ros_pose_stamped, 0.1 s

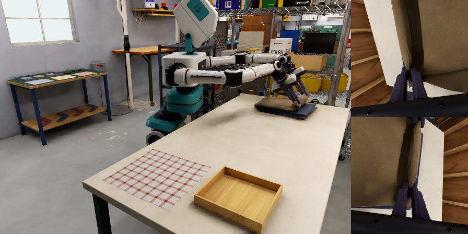R 693 38 83, 58 24 -78, 81 -29 51, 10. L 756 218 85, 56 -17 -81, -77 27 -58, 10. Base. Camera 496 -1483 499, -31 89 -34, 94 33 -2
right_pose: {position: {x: 0.6926, y: 0.0383, z: 0.0830}, orientation: {x: 0.737, y: 0.590, z: 0.317, w: 0.093}}
right_gripper: {position: 0.0097}
left_pose: {position: {x: 0.7556, y: 0.2179, z: 0.0848}, orientation: {x: -0.553, y: 0.775, z: -0.244, w: 0.186}}
left_gripper: {position: 0.0102}
base: {forward: 0.0000, left: 0.0000, turn_left: 0.000}

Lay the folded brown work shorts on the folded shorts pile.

right_pose: {position: {x: 0.7012, y: 0.0364, z: 0.0769}, orientation: {x: 0.731, y: 0.593, z: 0.323, w: 0.099}}
right_gripper: {position: 0.0053}
left_pose: {position: {x: 0.7648, y: 0.2172, z: 0.0786}, orientation: {x: -0.554, y: 0.770, z: -0.250, w: 0.193}}
left_gripper: {position: 0.0050}
base: {forward: -0.0002, left: -0.0001, turn_left: 0.000}
